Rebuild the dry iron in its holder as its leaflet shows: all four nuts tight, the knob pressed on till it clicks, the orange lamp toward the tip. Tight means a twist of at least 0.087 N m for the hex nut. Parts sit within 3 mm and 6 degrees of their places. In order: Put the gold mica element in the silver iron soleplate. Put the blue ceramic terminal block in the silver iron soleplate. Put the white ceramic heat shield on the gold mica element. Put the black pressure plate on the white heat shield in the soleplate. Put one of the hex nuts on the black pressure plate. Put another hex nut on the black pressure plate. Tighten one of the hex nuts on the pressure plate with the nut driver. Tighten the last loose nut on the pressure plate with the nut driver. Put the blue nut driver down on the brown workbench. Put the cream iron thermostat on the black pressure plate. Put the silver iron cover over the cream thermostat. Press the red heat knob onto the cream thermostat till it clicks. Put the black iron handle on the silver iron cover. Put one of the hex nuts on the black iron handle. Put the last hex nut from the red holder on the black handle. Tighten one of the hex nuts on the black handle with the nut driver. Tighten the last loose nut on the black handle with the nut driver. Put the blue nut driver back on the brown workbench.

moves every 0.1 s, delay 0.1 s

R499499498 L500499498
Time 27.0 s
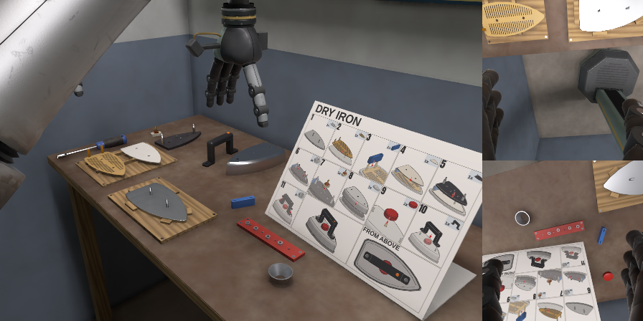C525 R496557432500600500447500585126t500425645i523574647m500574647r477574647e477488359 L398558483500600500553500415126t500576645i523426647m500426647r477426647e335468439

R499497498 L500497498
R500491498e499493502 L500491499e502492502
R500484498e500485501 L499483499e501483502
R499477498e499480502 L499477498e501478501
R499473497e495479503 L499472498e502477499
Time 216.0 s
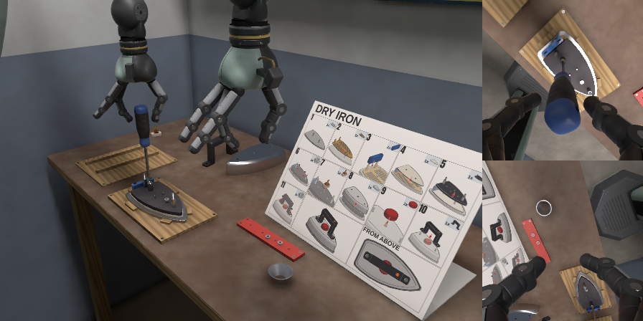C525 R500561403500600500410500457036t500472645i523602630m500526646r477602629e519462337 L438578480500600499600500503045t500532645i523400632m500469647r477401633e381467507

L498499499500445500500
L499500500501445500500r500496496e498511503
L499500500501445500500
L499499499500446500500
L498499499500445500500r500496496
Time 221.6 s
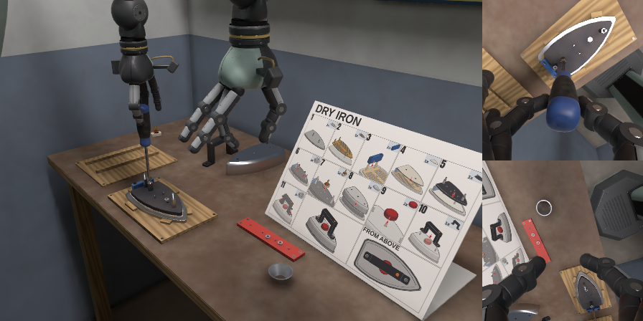C525 R500561403500600500410500457036t500472645i523602630m500526646r477602629e519462337 L438578480500600500487500401023t500521644i523422645m500481646r477423645e386456502

L498499500500532500500
L498499500500511500500
L498499500
hold
Lt500479491m500532484
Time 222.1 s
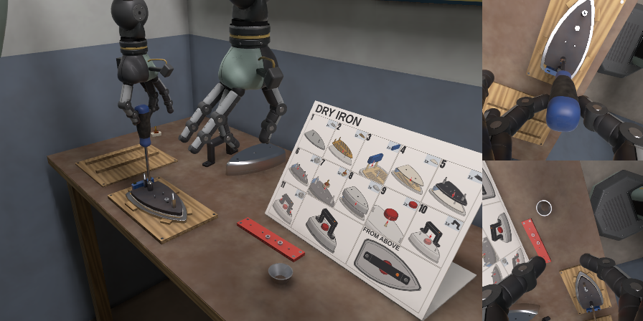C525 R500561403500600500410500457036t500472645i523602630m500526646r477602629e519462338 L438578480500600500450500413023t500521644i523422645m500481646r477423645e387453500

Lt500492498m500512497
Lt500501500m500500501
Lm500499500
hold
Lt500500499m500500499
Lt500503499i500498499m500498499r500498499
Lt500508500i500491495m500493500r500490495
Lt500511501i500484491m500490500r500486493
Lt500507501i500483490m500492501r500483490
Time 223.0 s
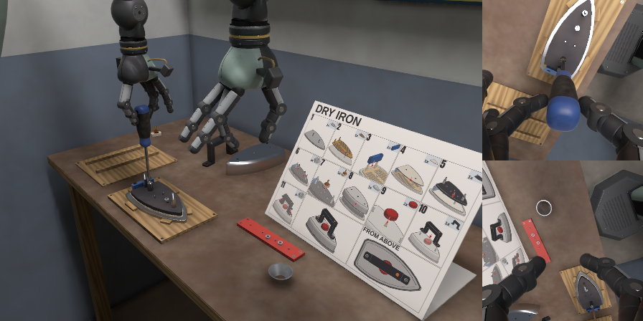C525 R500561403500600500410500457036t500472645i523602630m500526646r477602629e519462338 L438578480500600500451500413032t500526644i523420644m500476646r477420644e387453500

Lm500496500r500485490
Li500491493m500499500r500489492
L499499500500497500500i500493495r500493494
L499499500500477500500
L498500500500456500500
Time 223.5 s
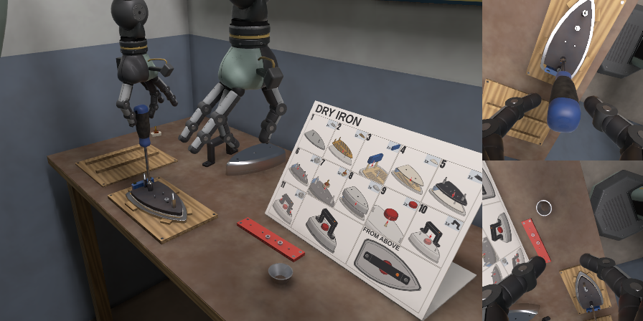C525 R500561403500600500410500457036t500472645i523602630m500526646r477602629e519462338 L438578480500600500452500412046t500533645i523401632m500469646r477399631e387453500

L497500500500446500500i500499499
L498500500500446500500r500499499e495512507
L499499500500445499500
L499499499500445500500
L498499499500445500500
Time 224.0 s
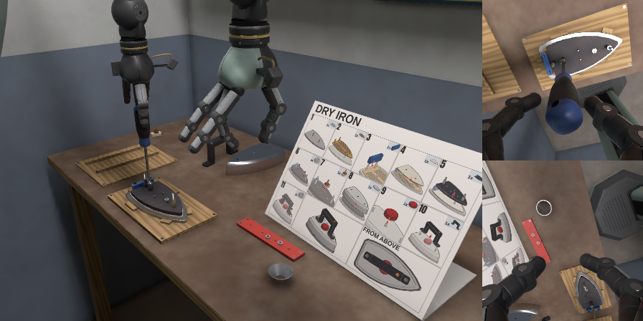C525 R500561403500600500410500457036t500472645i523602630m500526646r477602629e519462338 L438578480500600500543500410046t500533645i523398629m500469646r477398629e384460504

L498500500500445500500
L498500500500445500500e497512504
L498499500500445500500
L499499500501445500500
L499499500501444500500
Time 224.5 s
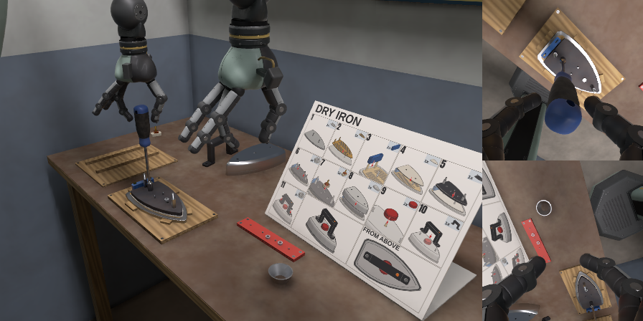C525 R500561403500600500410500457036t500472645i523602630m500526646r477602629e519462337 L438578480500600499600500492046t500533645i523398629m500469646r477398629e381467508

L498500499500445500500e499511502
L498500499500445500500
L499499500500445500500
L499500500500446500500
L498500500500444500500e499511501
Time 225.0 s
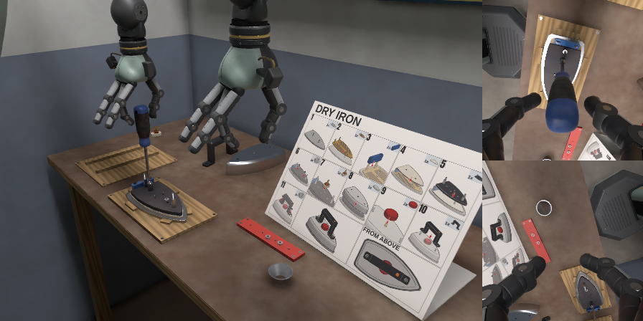C525 R500561403500600500410500457036t500472645i523602630m500526646r477602629e519462337 L438578480500600500557500582046t500533645i523398629m500469646r477398629e379474509

L498499499500445500500e499502501
L499498499500445500500e502498499
L499499500500445500500e502499499
L499500500500445500500e502498499
L498500500500445500500
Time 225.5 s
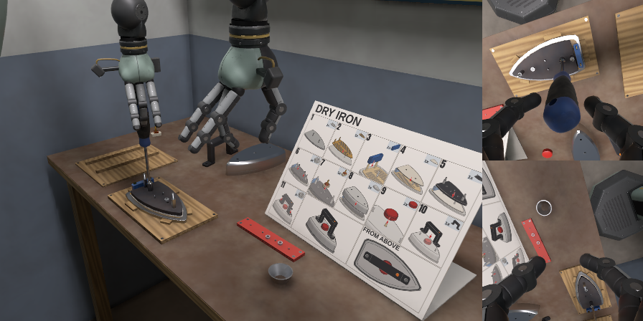C525 R500561403500600500410500457036t500472645i523602630m500526646r477602629e519462337 L438577480500600500457500590046t500533645i523398629m500469646r477398629e378475510

L498499500500445500500e500499500
L498499500500445500500e503496498
L499498499501445500500
L499499499500444500500e499502501
L499500500500444499500e501498499
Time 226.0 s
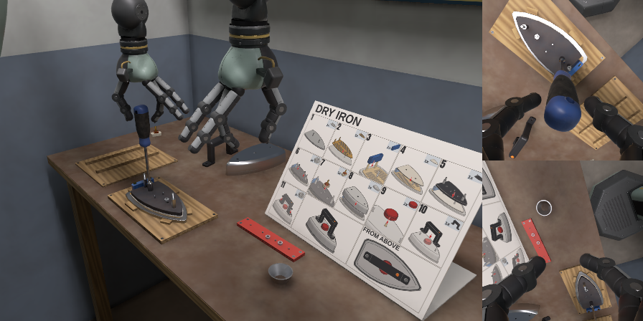C525 R500561403500600500410500457036t500472645i523602630m500526646r477602629e519462338 L438577480499600500400499508046t500533645i523398629m500469646r477398629e379476510

L499499500500449500500
L498499500500469500500
L498500500500488500500
hold
Lt500498500m500502500
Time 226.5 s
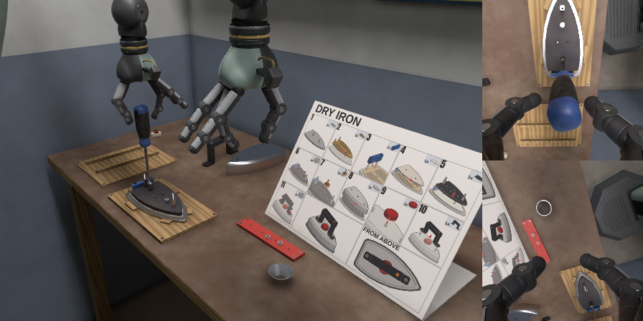C525 R500561403500600500410500457036t500472645i523602630m500526646r477602629e519462337 L438577480500600500419500441046t500533645i523398629m500469646r477398629e378476510

Lt500495500m500505500
Lt500491500m500508500
Lt500489500m500510500
Lm500508500
Lt500493498i500502502m500511497r500502502
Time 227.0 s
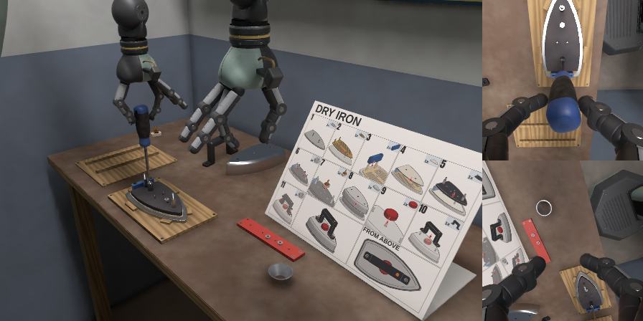C525 R500561403500600500410500457036t500472645i523602630m500526646r477602629e519462337 L438578480499600500419499441029t500524645i523398629m500478647r477398629e378477510

Lt500484494i500506505m500525489r500503503
Lt500474488m500538479r500506505
L499499500500504500500t500473487i500506505m500539477r500506505
L499498500500521500500t500472487i500506505m500540478r500506505
L498498499500540499500i500507505r500506505e502488498
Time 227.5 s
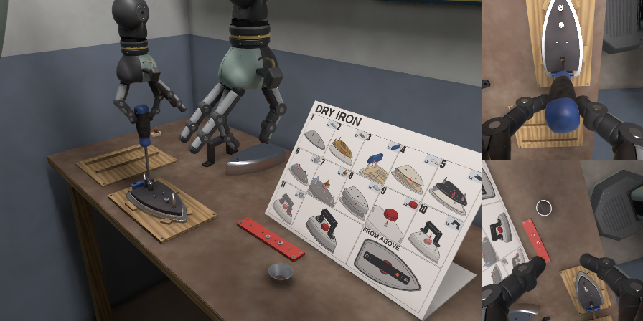C525 R500561403500600500410500457036t500472645i523602630m500526646r477602629e519462337 L438578480499600500415499447023t500521644i523404635m500481646r477403634e378477510

L498498499500549499500i500507505r500507505
L498498500500551500500m500540477r500507504
L498499500500551500500i500505503r500507504
L498499500500550500500r500507504e505488496
L498499500500550500500r500507504
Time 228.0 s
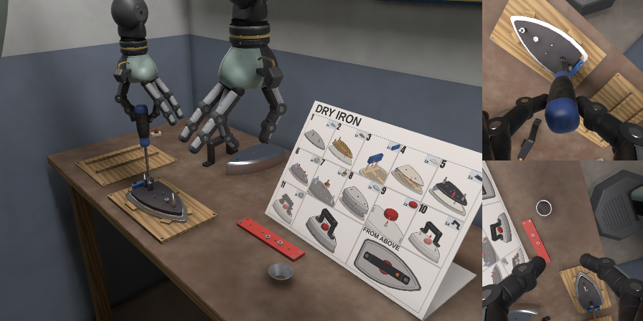C525 R500561403500600500410500457036t500472645i523602630m500526646r477602629e519462337 L438578480500600500406500535023t500521644i523413641m500481646r477413640e379471509

L499499499500550500500i500504502r500507503
L498499499500551500500e505489496
L498499500500551500500i500504502r500504502
L498499501500550500500
L498499500500550500500i500503501e506488494
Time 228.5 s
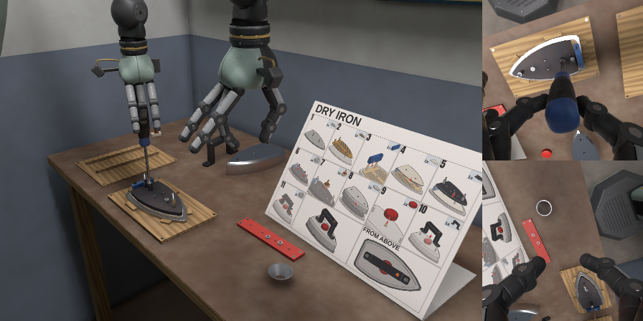C525 R500561403500600500410500457036t500472645i523602630m500526646r477602629e519462338 L438578479500600500475500597023t500521644i523417643m500481646r477421645e382465507

L499499500500551500500
L499499500500551499500i500503501
L499499500500551499500e506488493
L498499499500546500500e504498497
L498499499501529500500
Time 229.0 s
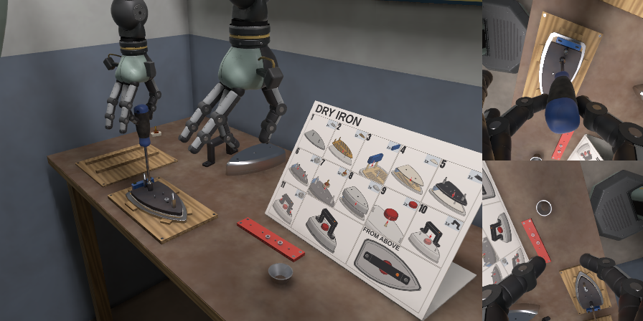C525 R500561403500600500410500457036t500472645i523602630m500526646r477602629e519462337 L438578480500600500564500577023t500521644i523421644m500481646r477422645e384458503

L499499500500511499500
hold
hold
L498499500500519500500
L498499500501538500500e502500499
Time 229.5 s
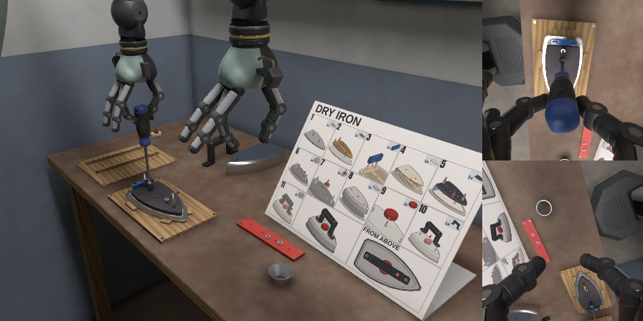C525 R500561403500600500410500457036t500472645i523602630m500526646r477602629e519462338 L438578480500600499579500562023t500521644i523421645m500481646r477422645e384459504

L499499500501545500500e500502501
L499499499500546500500
L499499500500546500500e500500500
L498498499500546499500
L498498499500546499500e500500500
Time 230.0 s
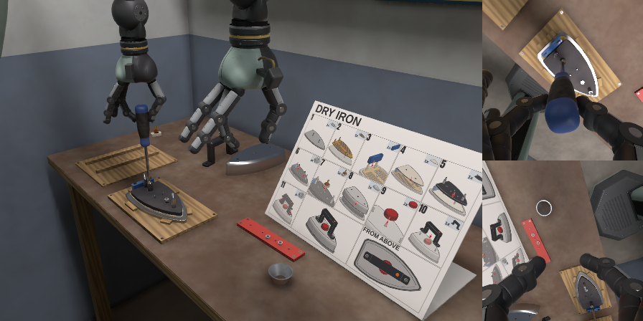C525 R500561403500600500410500457036t500472645i523602630m500526646r477602629e519462337 L438578480500600500598500481023t500521644i523421645m500480646r477422645e385458503

L498498500500546500500e499503502
L498498500500546500500
L499498501500543500500e502497498
L499498500500527500500
hold
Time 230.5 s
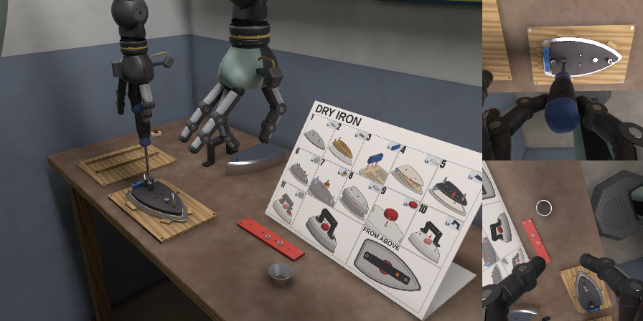C525 R500561403500600500410500457036t500472645i523602630m500526646r477602629e519462337 L438578480500600500554500416023t500521644i523421645m500480646r477422645e385458503

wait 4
L498497500
hold
hold
hold
L499497499500523500500e498502502
L499497499500545500500e499501501
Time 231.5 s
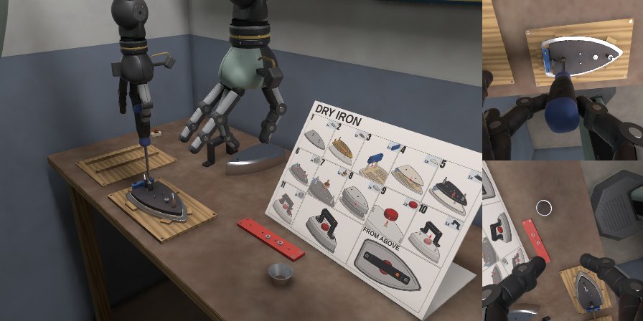C525 R500561403500600500410500457036t500472645i523602630m500526646r477602629e519462337 L438578480499600500551500414023t500521644i523421645m500480646r477422645e385458503

L499497499500552500500
L498497499500548500500
L498497499500531499500
L498497500500512499500
hold
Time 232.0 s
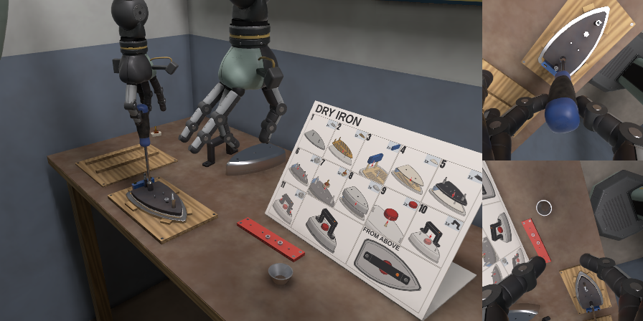C525 R500561403500600500410500457036t500472645i523602630m500526646r477602629e519462337 L438578480500600500477500403023t500521644i523421645m500480646r477422645e386456502

hold
L499497500500491500500
L499497499500483500500
L499496499500487500500
L498495499
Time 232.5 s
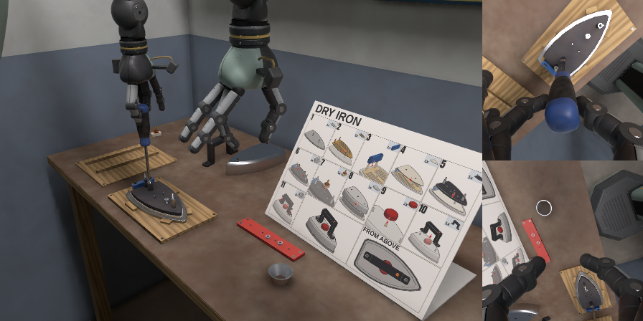C525 R500561403500600500410500457036t500472645i523602630m500526646r477602629e519462337 L438577480500600500488500401023t500521644i523421645m500480646r477422645e385457502

L498494500
L498492499
L498486497
L498480495
L498484489
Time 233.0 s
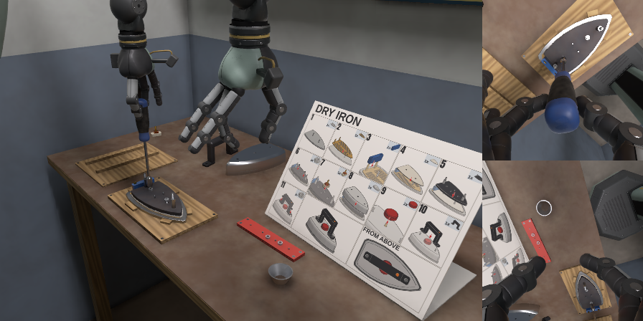C525 R500561403500600500410500457036t500472645i523602630m500526646r477602629e519462337 L438573479500600500492500400023t500521644i523421645m500480646r477422645e384454502

L497492485
L498497489
hold
hold
hold
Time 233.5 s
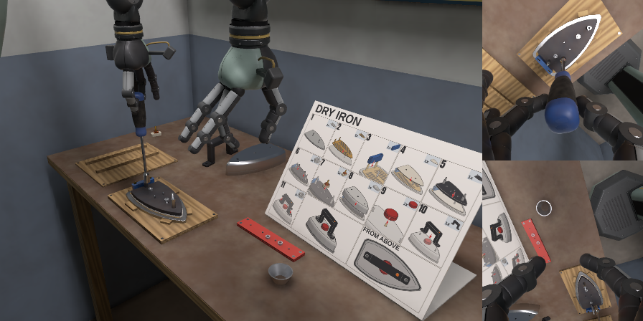C525 R500561403500600500410500457036t500472645i523602630m500526646r477602629e519462337 L438569474500600500492500400023t500521644i523421645m500480646r477422645e384451501

hold
hold
L498499499
L498500499
hold
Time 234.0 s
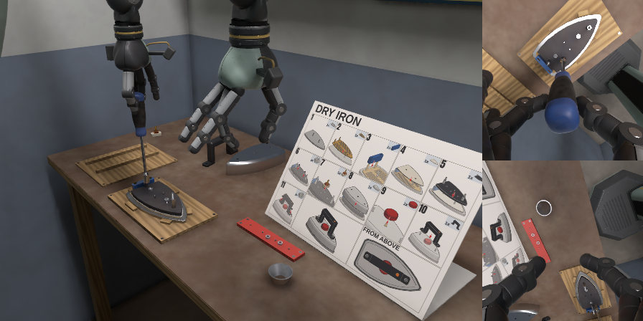C525 R500561403500600500410500457036t500472645i523602630m500526646r477602629e519462337 L437569475500600500492500400023t500521644i523421645m500480646r477422645e384451501

hold
hold
L498489498
L498480497500497500500
L497484498499482499500
L497494498499465498500
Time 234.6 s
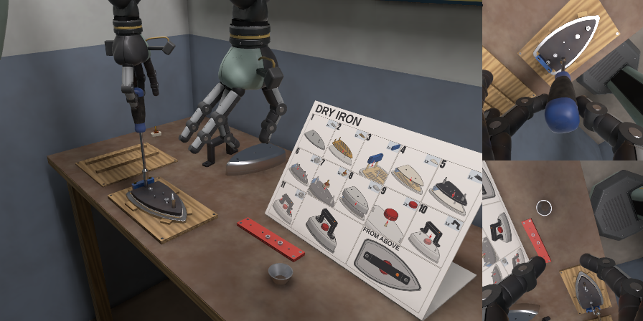C525 R500561403500600500410500457036t500472645i523602630m500526646r477602629e519462337 L437565474500600500494500400023t500521644i523421645m500480646r477422645e383449501

L498498499499455498500e493508507
L499499499498452498500
L498499499497452498500
L498498498497452498500
L497498499497451499500e493509506
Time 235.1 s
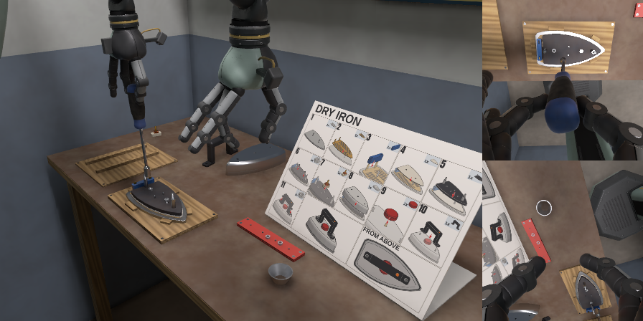C525 R500561403500600500410500457036t500472645i523602630m500526646r477602629e519462337 L437564473504600498567496426023t500521644i523421645m500480646r477422645e378453505

L498499499497452499500
L498499499496452499500
L498499498496451498500e493511506
L498499498495451498500
L497499498495452499500
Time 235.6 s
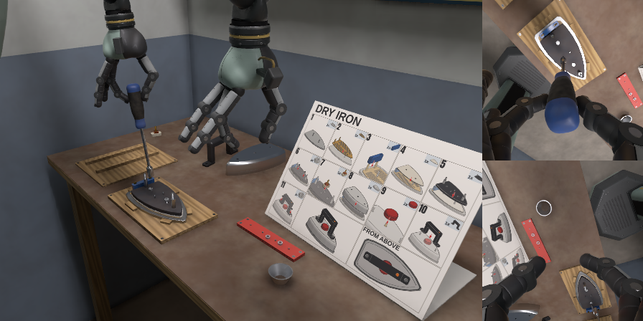C525 R500561403500600500410500457036t500472645i523602630m500526646r477602629e519462337 L437563473509600497599492509023t500521644i523421645m500480646r477422645e373459508

L497499499494452500500e494509504
L498499498494452499500
L498499498493451499500
L497500498493452500500e494510504
L498499498492452500500
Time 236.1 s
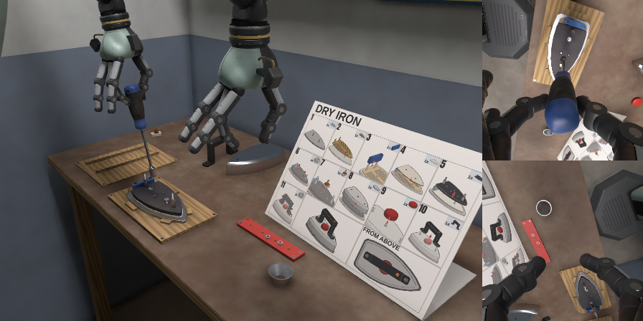C525 R500561403500600500410500457036t500472645i523602630m500526646r477602629e519462337 L436563472513599496553497585023t500521644i523421645m500480646r477422645e369465511

L498499498492452500500
L498500498492452500500e494509503
L498500497491452500500
L498499498491452500500
L497500498491453500500e493508503
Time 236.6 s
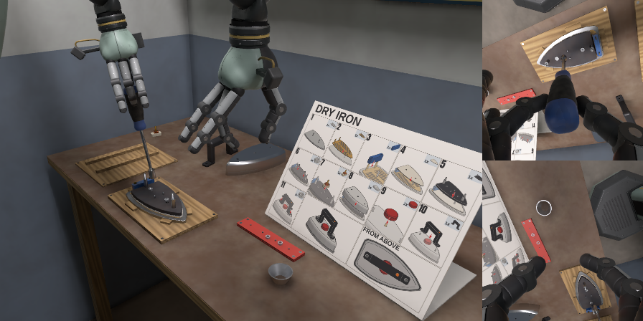C525 R500561403500600500410500457036t500472645i523602630m500526646r477602629e519462337 L436564471517598494466511593023t500521644i523421645m500480646r477422645e366470513

L498500498490453500500
L498500498489453501500
L497501498488450501500
L498502498489452501500e493510503
L497511498493469500500
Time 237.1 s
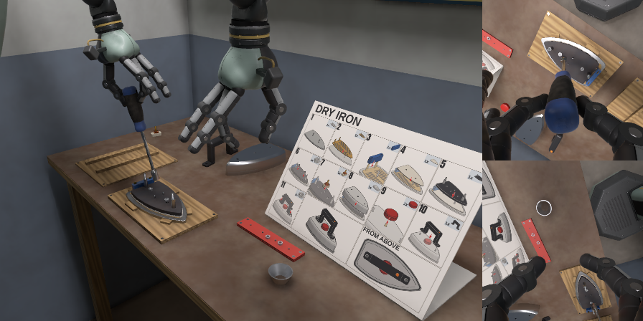C525 R500561403500600500410500457036t500472645i523602630m500526646r477602629e519462337 L436564470521597493406523527023t500521644i523421645m500481646r477422645e362475515

L498520498497489500500
L498523499
L499520499
L499511499
hold
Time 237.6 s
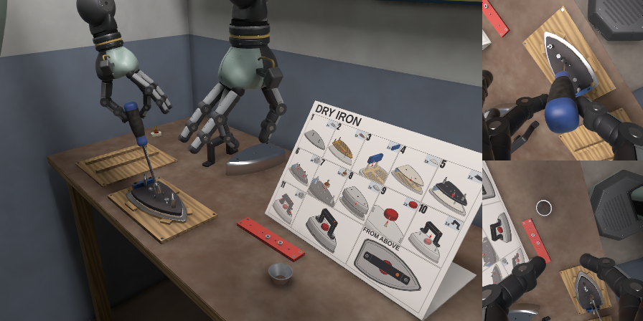C525 R500561403500600500410500457036t500472645i523602630m500526646r477602629e519462338 L436574469522597492403522499023t500521644i523421645m500480646r477422645e362483515

hold
L501500498500500498500
L504502498
L504502498500501499500
L504502498
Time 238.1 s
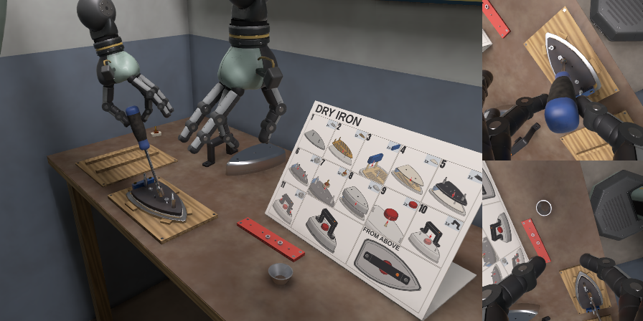C525 R500561403500600500410500457036t500472645i523602630m500526646r477602629e519462338 L437575469524597492403524499023t500521644i523421645m500480646r477422645e362484515

L502502499
L499502499
L498501499
L499500499500499499500
L500500499499494500500e501499501
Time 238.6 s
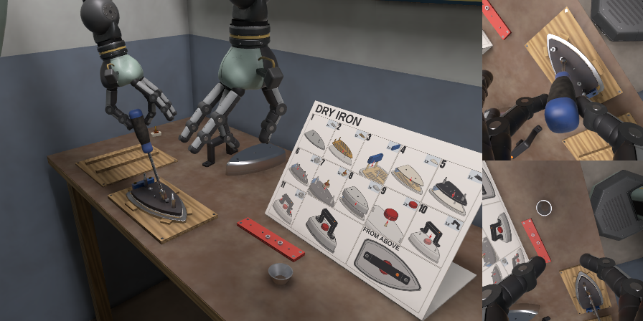C525 R500561403500600500410500457036t500472645i523602630m500526646r477602629e519462338 L438577468524597492403524500023t500521644i523421645m500481646r477422645e363485515

L501499499498492500500
L502499499501504500500
L502499499503515499500
L502499498501503499500
L501498498497487500500
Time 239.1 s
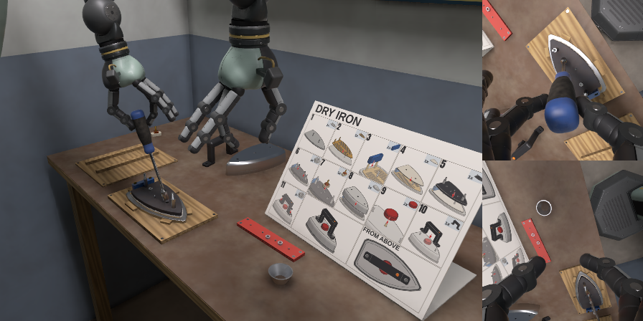C525 R500561403500600500410500457036t500472645i523602630m500526646r477602629e519462337 L440577468524597492403525504023t500521644i523421645m500480646r477422645e365485514

L500498499498492501500
L499499500501504500500
L499499500501506499500
hold
hold
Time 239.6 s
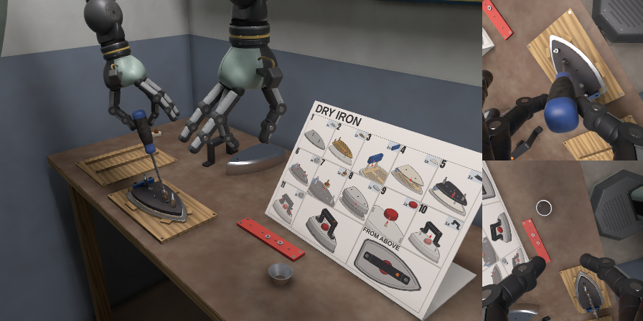C525 R500561403500600500410500457036t500472645i523602630m500526646r477602629e519462337 L440577468524597492403524499023t500521644i523421645m500480646r477422645e365486514

L498499499499494500500e501497500
L499500499498490500500
L504499498502504502500
L509498496505518504500
L513498495504506507500
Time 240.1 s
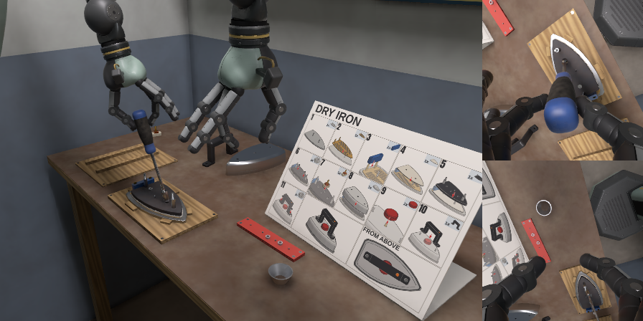C525 R500561403500600500410500457036t500472645i523602630m500526646r477602629e519462337 L441577467523597493403523496023t500521644i523421645m500480646r477422645e368484514

L514497495501489509500
L514497494501491509500
L513498495503501508500
L511499496503504507500e531490484
L508499496502502506500e525489486
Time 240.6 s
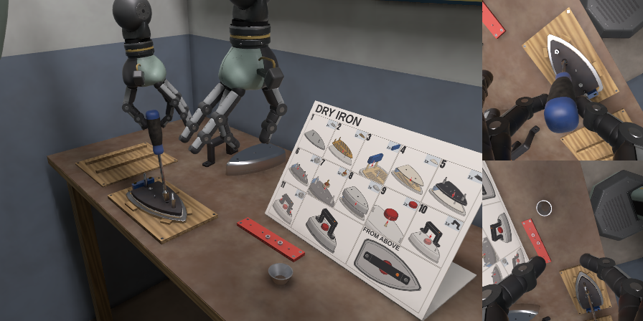C525 R500561403500600500410500457036t500472645i523602630m500526646r477602629e519462338 L449576465507600498400507498023t500521644i523421645m500480646r477422645e386481506

L504499498e515493490
L500499499501500501500
L498499500
hold
hold
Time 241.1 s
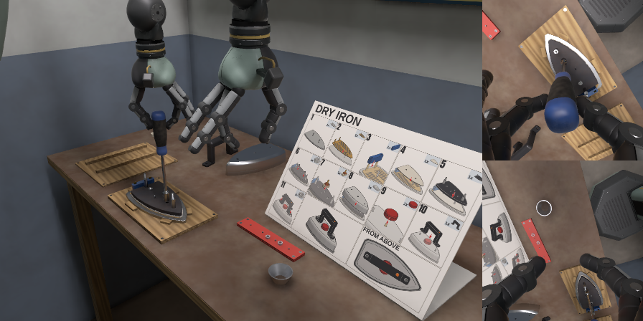C525 R500561403500600500410500457036t500472645i523602630m500526646r477602629e519462338 L451576464501600500400501500023t500521644i523421645m500480646r477422645e393478502

L499499500500523500500e504484496
L498499500500546500500e505476494
L498499500500553500500
L497499500500553500500
L498500500500553500500
